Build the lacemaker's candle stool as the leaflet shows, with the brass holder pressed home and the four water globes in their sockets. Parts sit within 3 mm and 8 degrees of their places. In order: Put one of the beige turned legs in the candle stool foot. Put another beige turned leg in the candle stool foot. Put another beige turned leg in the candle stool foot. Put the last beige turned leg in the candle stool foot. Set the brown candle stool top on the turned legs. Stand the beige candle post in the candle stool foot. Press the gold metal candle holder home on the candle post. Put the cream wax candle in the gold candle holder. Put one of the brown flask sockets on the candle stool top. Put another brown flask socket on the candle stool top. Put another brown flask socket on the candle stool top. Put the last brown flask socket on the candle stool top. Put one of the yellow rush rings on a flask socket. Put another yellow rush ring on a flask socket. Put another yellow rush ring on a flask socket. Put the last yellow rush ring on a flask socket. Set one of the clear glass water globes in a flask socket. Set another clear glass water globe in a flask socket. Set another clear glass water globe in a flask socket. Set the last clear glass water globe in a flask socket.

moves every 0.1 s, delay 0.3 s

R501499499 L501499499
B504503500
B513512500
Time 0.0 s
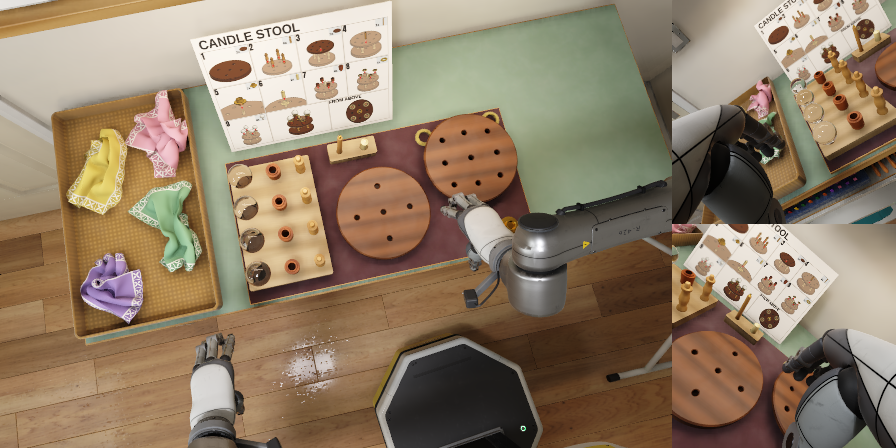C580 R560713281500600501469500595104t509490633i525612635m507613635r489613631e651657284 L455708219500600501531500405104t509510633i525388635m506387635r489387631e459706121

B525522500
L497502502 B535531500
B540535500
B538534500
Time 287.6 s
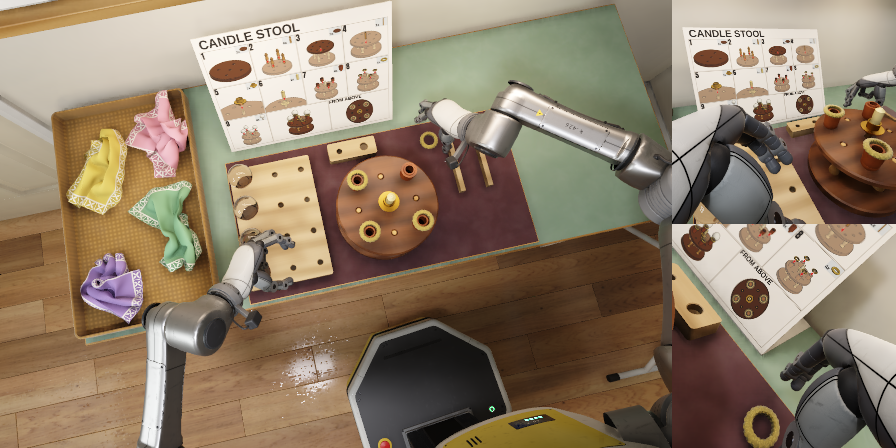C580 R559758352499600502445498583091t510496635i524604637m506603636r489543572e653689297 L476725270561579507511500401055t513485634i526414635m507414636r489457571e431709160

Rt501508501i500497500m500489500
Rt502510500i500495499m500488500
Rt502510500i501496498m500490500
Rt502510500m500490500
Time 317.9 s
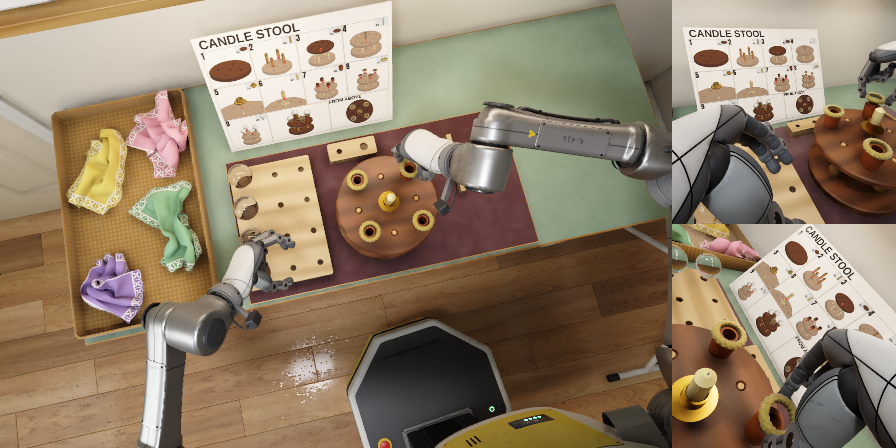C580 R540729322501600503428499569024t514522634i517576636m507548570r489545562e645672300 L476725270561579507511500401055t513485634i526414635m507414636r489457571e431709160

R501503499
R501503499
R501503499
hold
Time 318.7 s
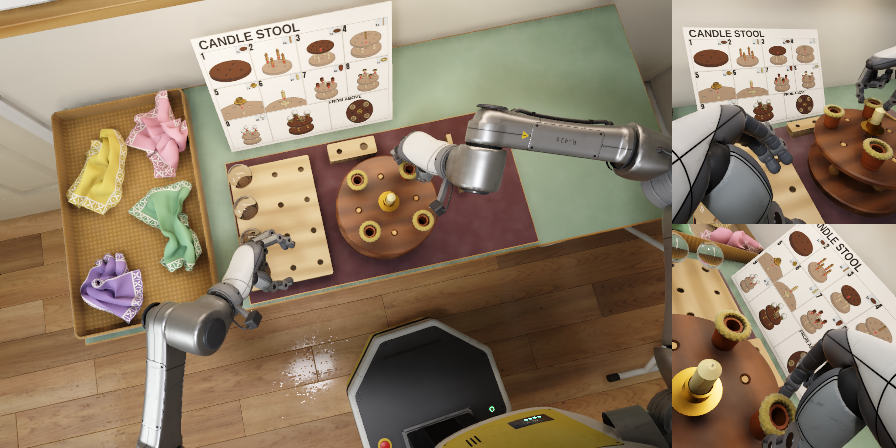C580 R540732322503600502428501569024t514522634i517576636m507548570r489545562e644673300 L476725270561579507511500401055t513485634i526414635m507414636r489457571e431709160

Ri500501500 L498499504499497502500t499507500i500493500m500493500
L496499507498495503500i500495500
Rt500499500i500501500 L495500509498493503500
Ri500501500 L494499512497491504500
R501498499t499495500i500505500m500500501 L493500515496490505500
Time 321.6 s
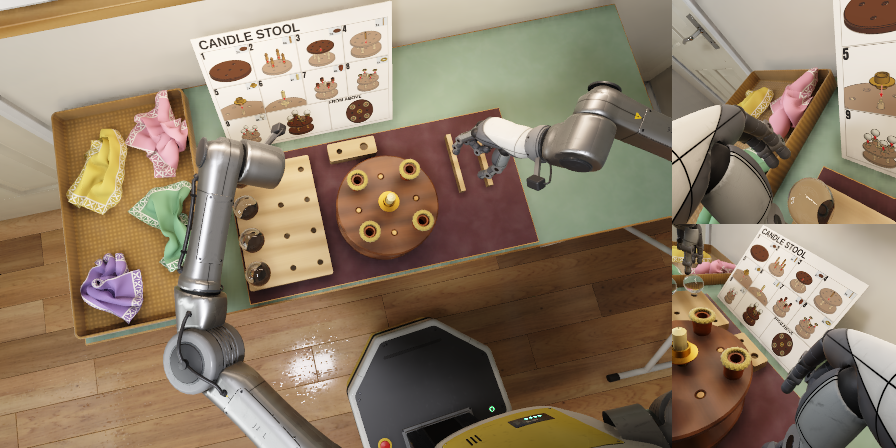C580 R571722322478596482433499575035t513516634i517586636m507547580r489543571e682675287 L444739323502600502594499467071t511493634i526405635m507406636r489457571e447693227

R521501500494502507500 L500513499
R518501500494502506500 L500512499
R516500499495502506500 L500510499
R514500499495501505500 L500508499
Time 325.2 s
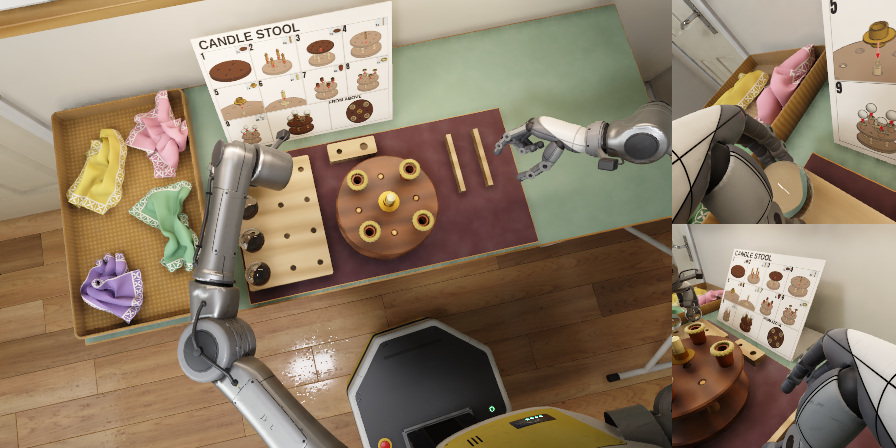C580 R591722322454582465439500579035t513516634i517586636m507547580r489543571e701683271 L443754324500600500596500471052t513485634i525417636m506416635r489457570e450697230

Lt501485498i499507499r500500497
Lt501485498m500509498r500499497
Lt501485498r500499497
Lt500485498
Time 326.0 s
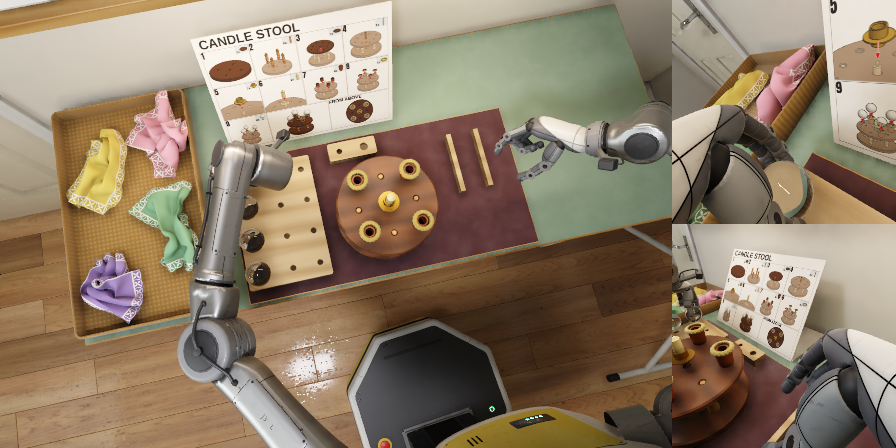C580 R591722322454582465439500579035t513516634i517586636m507547580r489543571e701683271 L443754324500600500596500471051t513484634i526418635m507416635r489456562e450697230

Lt500485498
Lt500485498
L500498498t500485498
L500497498t500485498
L500495499t500485498
L500494499t500485498
L500492499t500485498
L501491499t500485498
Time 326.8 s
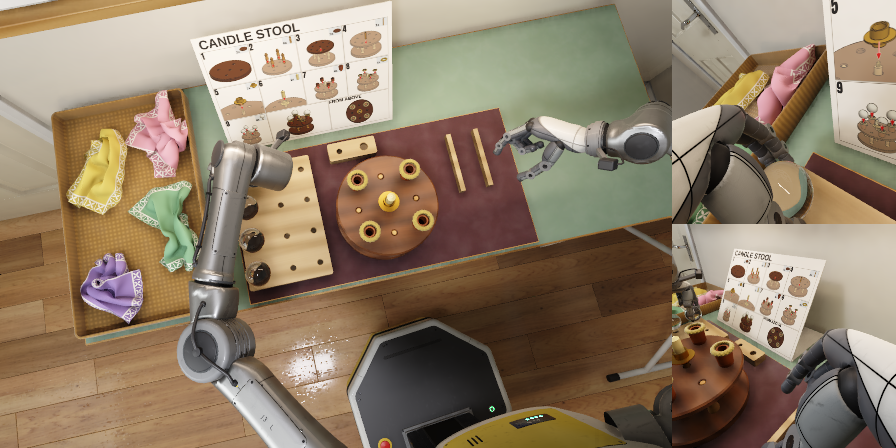C580 R591722322454582465439500579035t513516634i517586636m507547580r489543571e701683271 L443754324500600500596500471051t513484634i526418635m507416635r489453560e450696230

L501488499t500485498
L500487499t500485498
L499486499t500485498
L499486499t500485498
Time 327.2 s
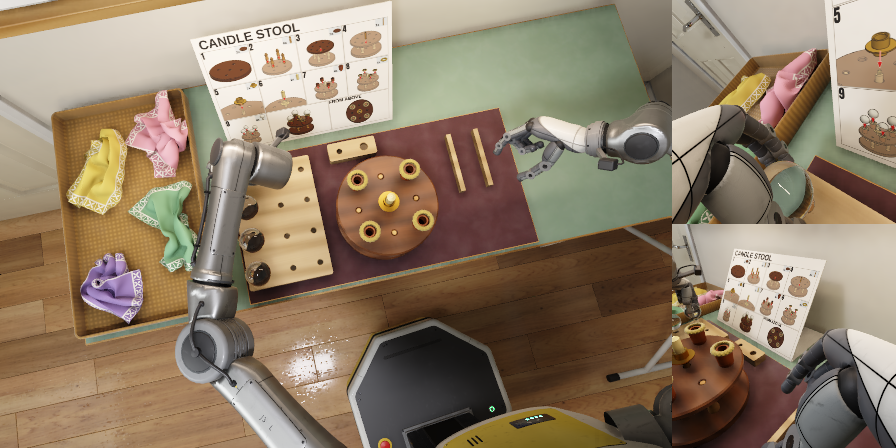C580 R591722322454582465439500579035t513516634i517586636m507547580r489543571e701683271 L444751324500600500596500471051t513484634i526418635m507416635r489453560e450695230

L500487498t500485498
L500488498t500485498
L500490499t500485498
L500491499t500485498
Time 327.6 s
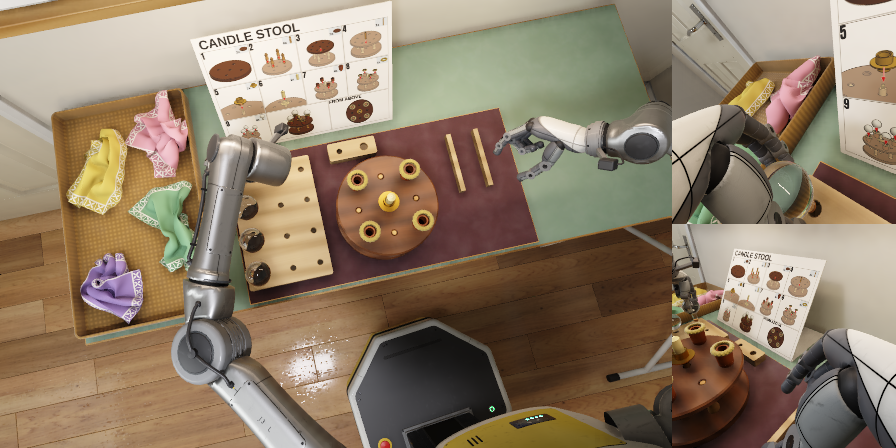C580 R591722322454582465439500579035t513516634i517586636m507547580r489543571e701683271 L443745324500600500596501471051t513484634i526418635m507416635r489453560e449693230

L500493499t500485498
L500495499t500485498
Lt500485498
Lt500485498
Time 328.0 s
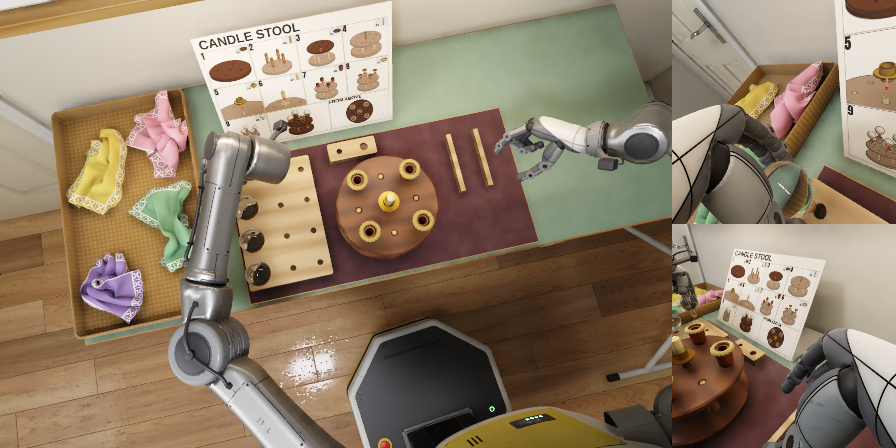C580 R591722322454582465439500579035t513516634i517586636m507547580r489543571e701683271 L443742324500600500596500471051t513484634i526418635m507416635r489453560e449690230

Lt500485498
Lt500485498
Lt500485498
L501497498t500485498
L501496498t500485498
L501493499t500485498
L501491499t500485498
L502487498500501500500t499485498e502499503
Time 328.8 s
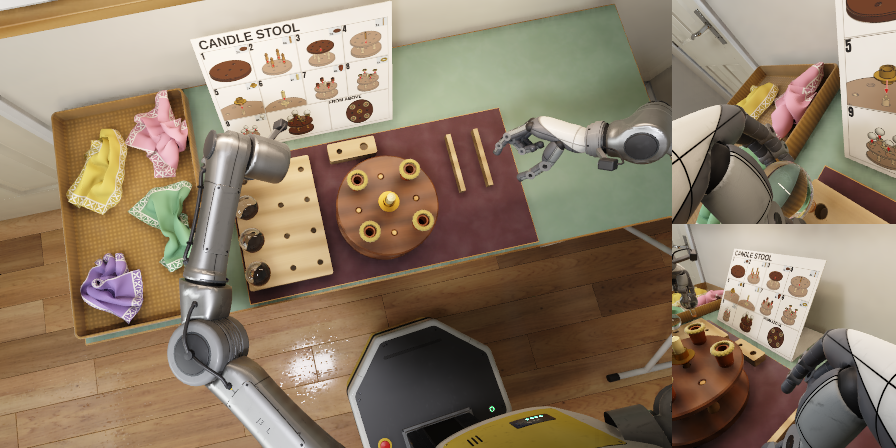C580 R591722322454582465439500579035t513516634i517586636m507547580r489543571e701683271 L444741324500600500596500471051t513484634i526418635m507416635r489453560e449690230

L504483498t499485498
L505480498500503500500t499485498e499486502
L506476498500504500500t499485498
L507472498500506500500t499485498
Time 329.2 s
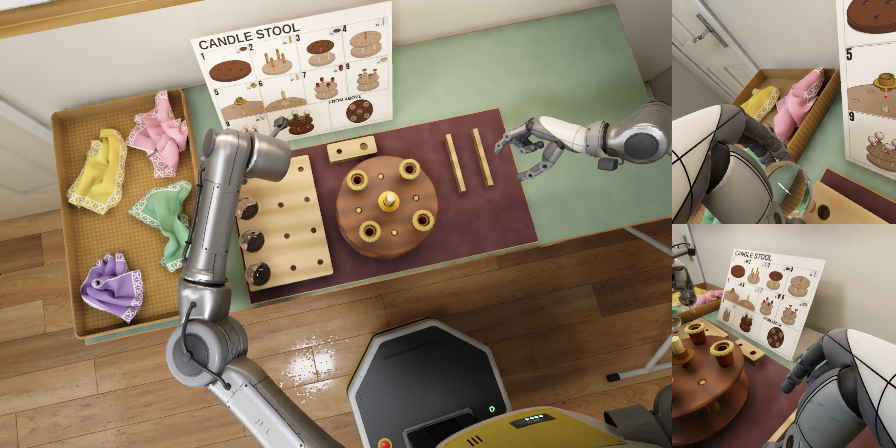C580 R591722322454582465439500579035t513516634i517586636m507547580r489543571e701683271 L444737324500600500595500470051t513484634i526418635m507416635r489453560e448689230

L510470498500507500500t499485498
L513469498500508500500t499485498
L518468499500510500500t499485498
L526470500500511499500t499485498
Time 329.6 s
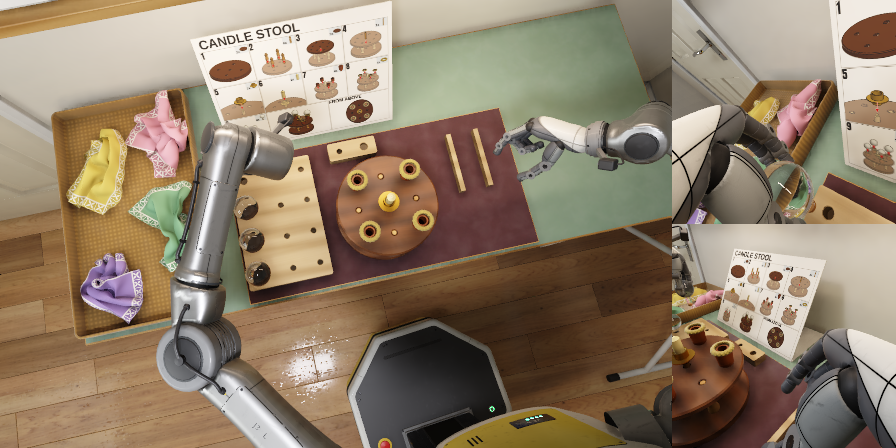C580 R591722322454582465439500579035t513516634i517586636m507547580r489543571e701683271 L447727324499600500593501464051t513484634i526418635m507416635r489453560e447683230

L532474500500511499500t499485498
L537481500500512500500t499485498
L540488501500513500500t499485498
L542493502500513500500t499485498
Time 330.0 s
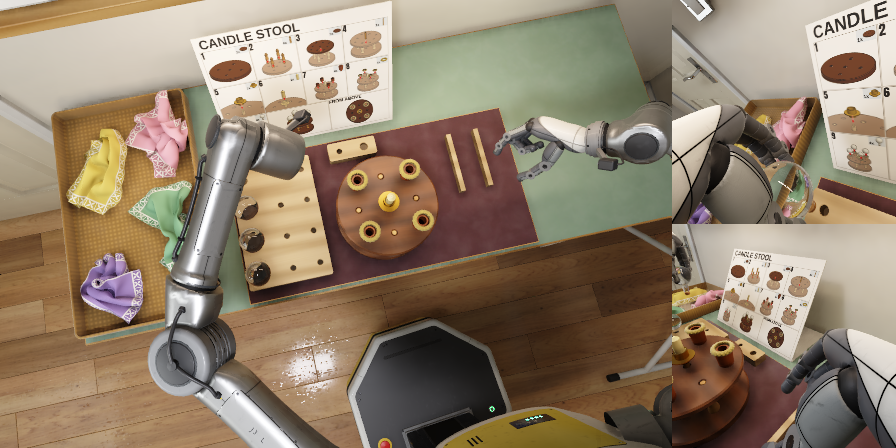C580 R591722322454582465439500579035t513516634i517586636m507547580r489543571e701683271 L454716324499600501588501453051t513484634i526418635m507416635r489453560e446677229

L542496502499513499500t499485498
L542498501499514499500t499485498
L543499501500514499500t499485498e512506512
L542499501501513500500t499485498
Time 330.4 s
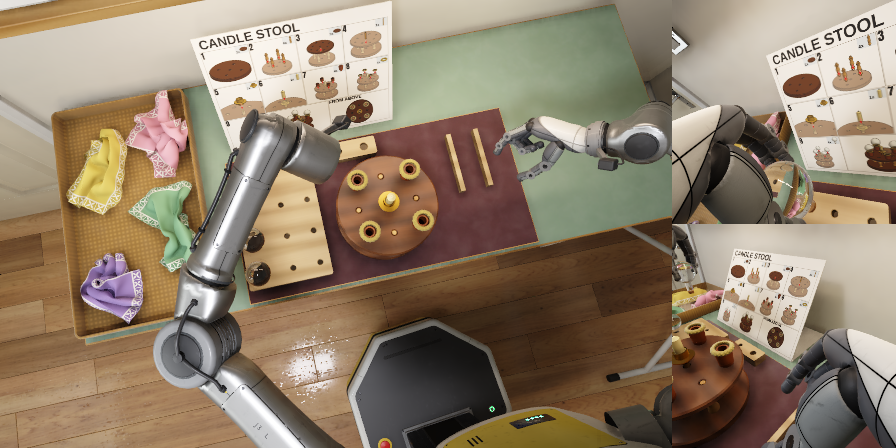C580 R591722322454582465439500579035t513516634i517586636m507547580r489543571e701683271 L473711325499600501577501436051t513484634i526418635m507416635r489453560e449675233

L541499501500513500500t499485498
L541498501500513499500t499485498
L542498500500513499500t499485498
L542497499500512499500t499485498e517505514
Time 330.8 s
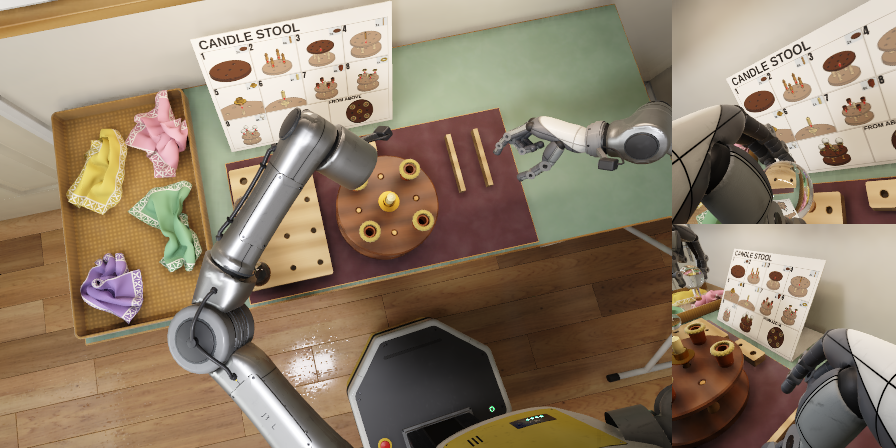C580 R591722322454582465439500579035t513516634i517586636m507547580r489543571e701683271 L489711326499600501564501423051t513484634i526418635m507416635r489453560e453676237

L542497497500511500500t499485498
L541499496500510500500t499485498
L540499494501509499500t499485498
L537500493500508499500t499485498
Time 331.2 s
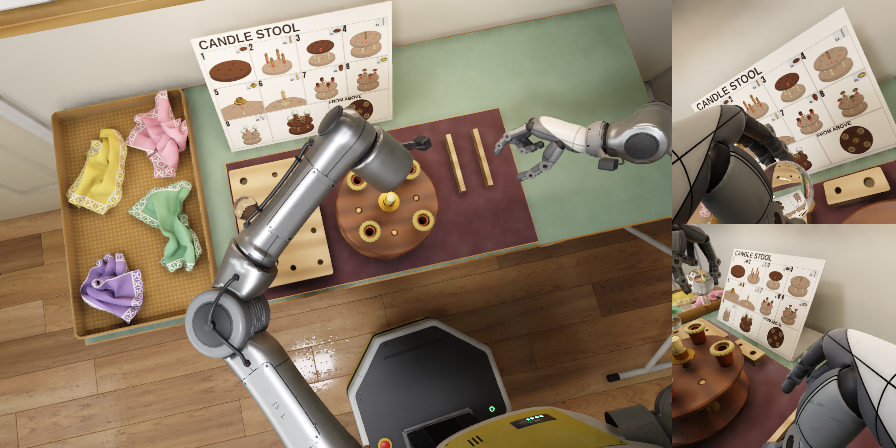C580 R591722322454582465439500579035t513516634i517586636m507547580r489543571e701683271 L506711327500600500549500413051t513484634i526418635m507416635r489453560e459676243

L535499493500507500500t499485498
L531499493500505500500t499485498
L527499493500504499500t499485498e515504509
L523500494t499485498
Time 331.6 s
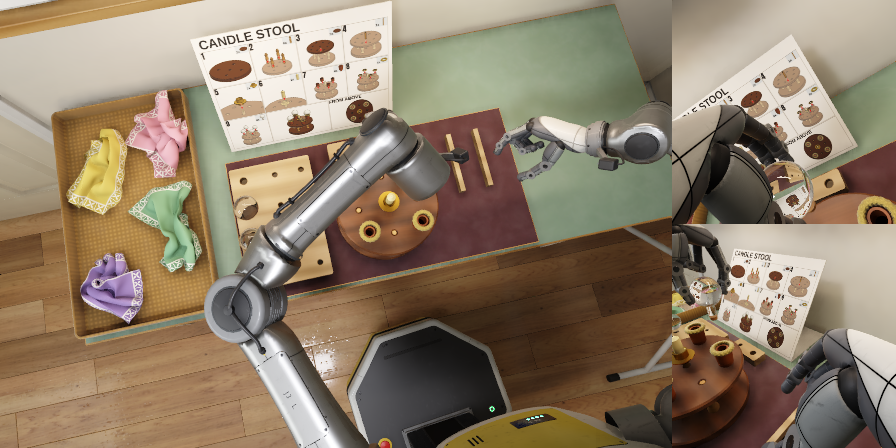C580 R591722322454582465439500579035t513516634i517586636m507547580r489543571e701683271 L525711326500600500536500407051t513484634i526418635m507416635r489453560e466676248

L518502496t499485498
L514504496t499485498
L509506496t499485498
L506506497t499485498
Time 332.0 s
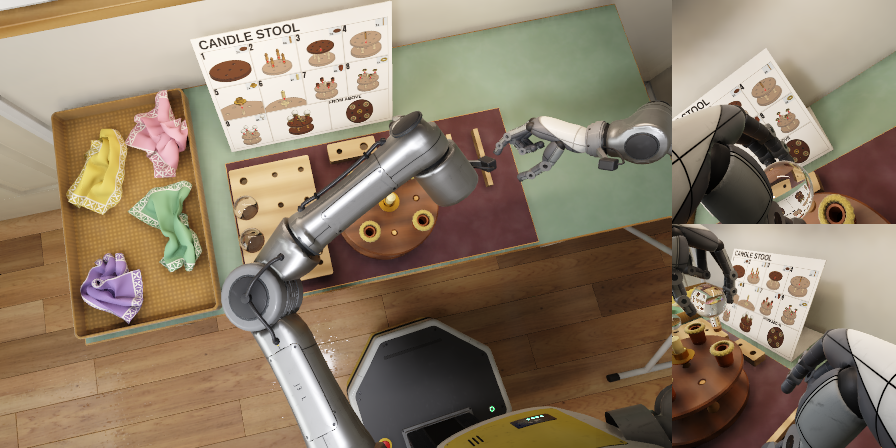C580 R591722322454582465439500579035t513516634i517586636m507547580r489543571e701683271 L537711324500600500531500405051t513484634i526418635m507416635r489453560e472677252

L503505498t498485498
L500503498t498485498
Lt498485498
L499499499t498485498
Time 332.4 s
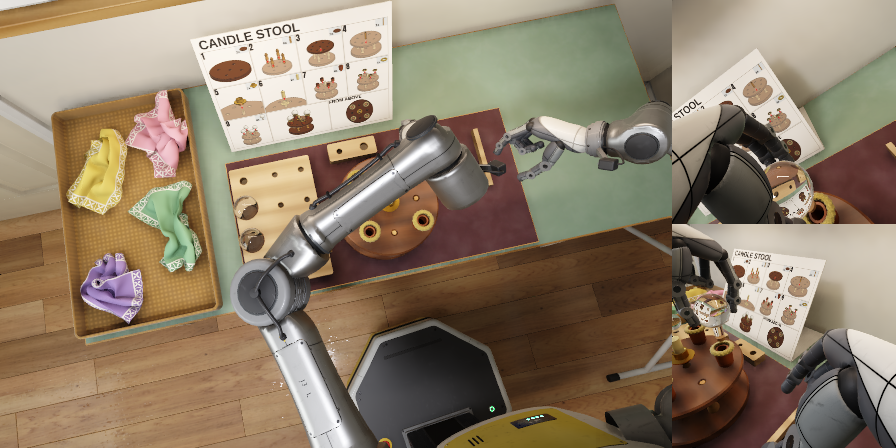C580 R591722322454582465439500579035t513516634i517586636m507547580r489543571e701683271 L541714323500600500531500405051t513484634i526418635m507416635r489453560e475678253

Lt498485498
Lt498485498
L499499498t498485498
L499501497t498485498
L499503497t498485498
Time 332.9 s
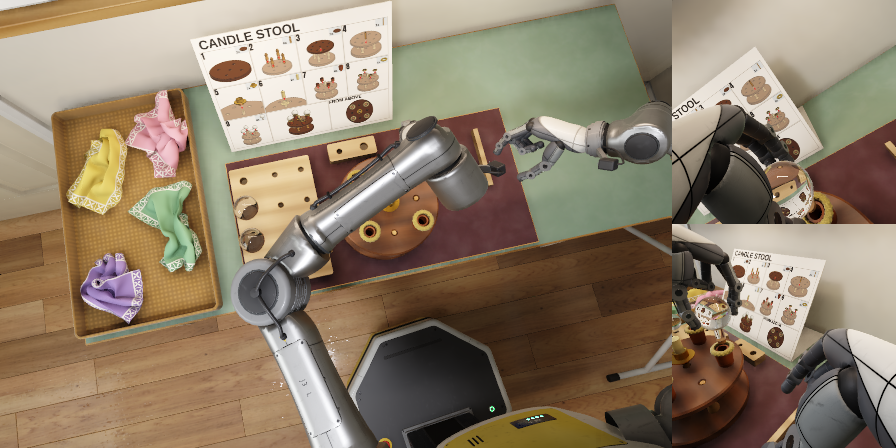C580 R591722322454582465439500579035t513516634i517586636m507547580r489543571e701683271 L541715323500600500531500405051t513484634i526418635m507416635r489453560e475679253

L499503498t498485498
L498502498500500501500t498485498
L499502498t498485498
L499502498t498485498
L500503499t498485498
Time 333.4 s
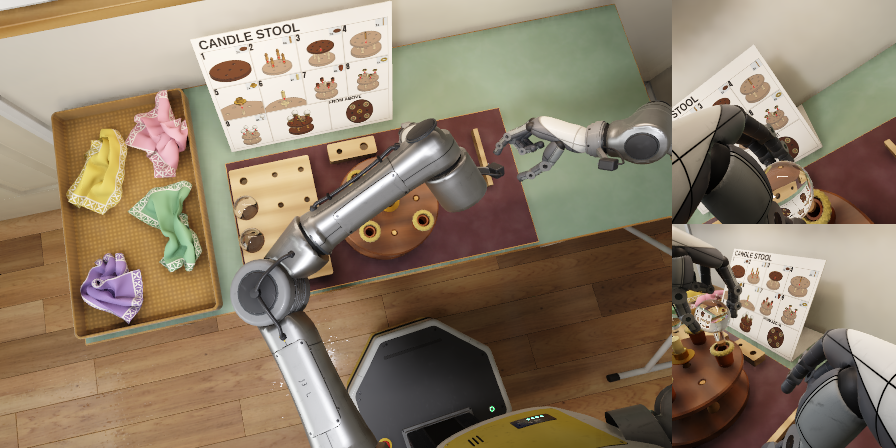C580 R591722322454582465439500579035t513516634i517586636m507547580r489543571e701683271 L541716323500600500531500405051t513484634i526418635m507416635r489453560e475679253

L499503499t498485498
L500503499t498485498
Lt498485498
L499500498t498485498
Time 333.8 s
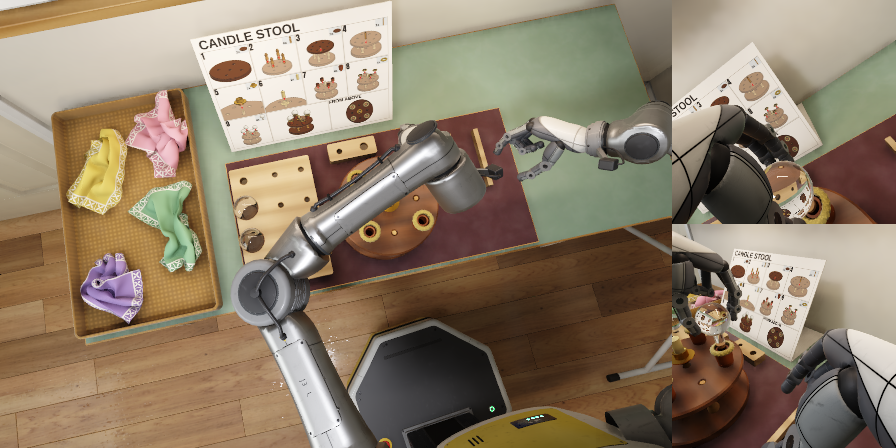C580 R591722322454582465439500579035t513516634i517586636m507547580r489543571e701683271 L540718323500600500531500405051t513484634i526418635m507416635r489453560e475680253

L499499498t498485498
Lt498485498
Lt498485498
L499499499t498485498
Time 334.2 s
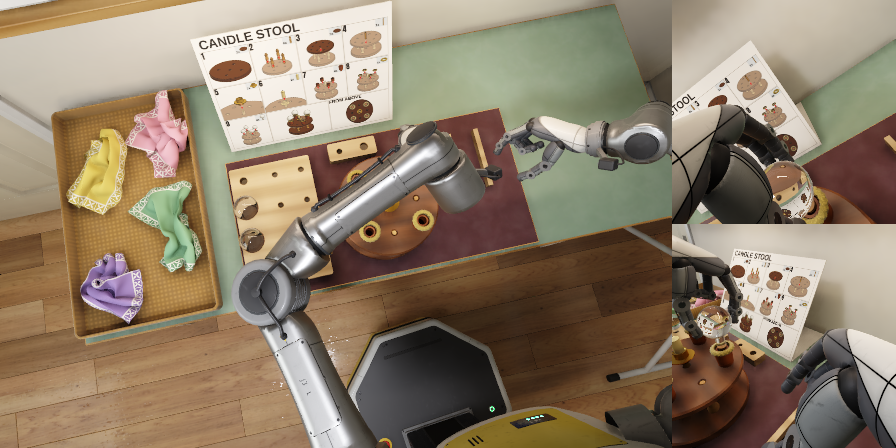C580 R591722322454582465439500579035t513516634i517586636m507547580r489543571e701683271 L541719323500600500531500405051t513484634i526418635m507416635r489453560e475681253

L500501499t498485498
L500503498t498485498
L499503498t498485498
L499502498t498485498
L499502498t498485498
L500502498t498485498
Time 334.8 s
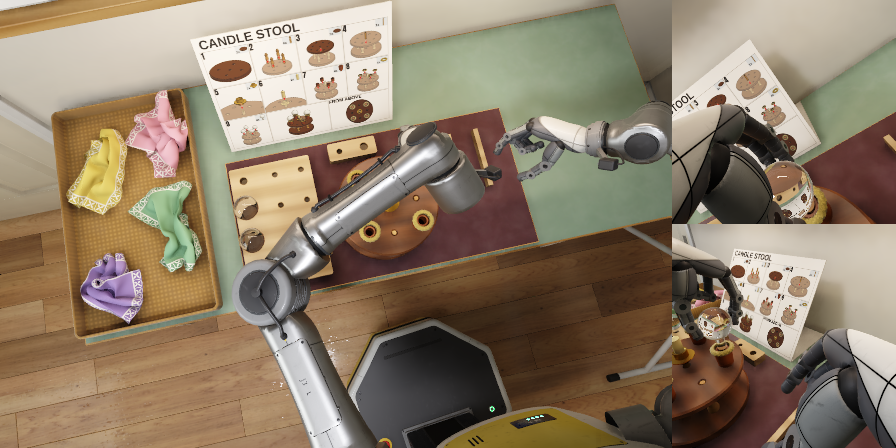C580 R591722322454582465439500579035t513516634i517586636m507547580r489543571e701683271 L541720323499600500531500405051t513484634i526418635m507416635r489453560e475681253

Lt498485498
Lt498485498
L499499499t498485498
Lt498485498
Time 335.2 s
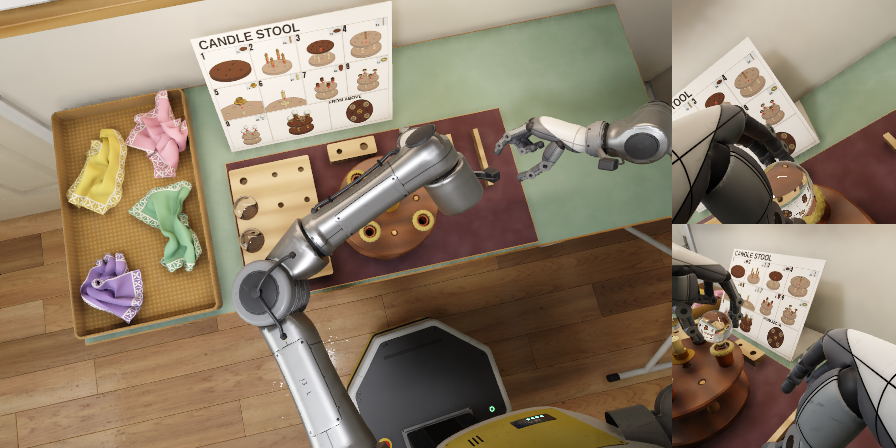C580 R591722322454582465439500579035t513516634i517586636m507547580r489543571e701683271 L541721322499600500531500405051t513484634i526418635m507416635r489453560e475682253

Lt497485498
Lt497485498
L499500498t497485498e501506500
L499502498t497485498
L499503499t497485498
L500502499t497485498
L500502499t497485498
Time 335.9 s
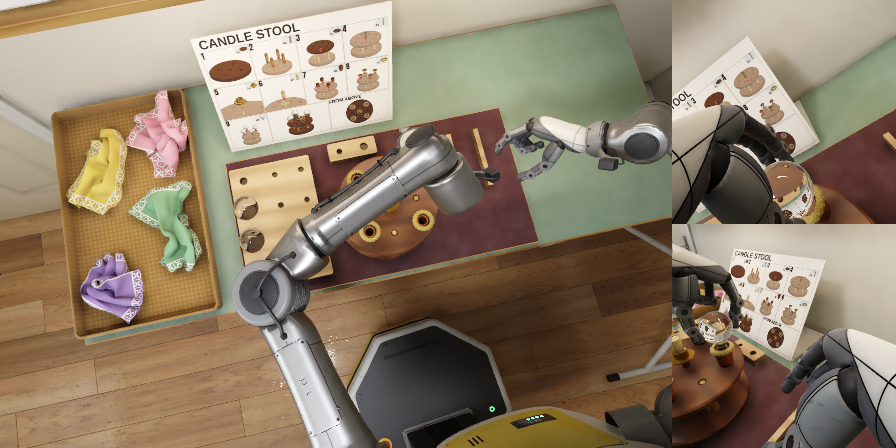C580 R591722322454582465439500579035t513516634i517586636m507547580r489543571e701683271 L541722323500600500531500405051t513485634i526418635m507416635r489453560e475683253

L499503499t497485498
L499503499t497485498
L499503498t497485498
L500502498t497485498
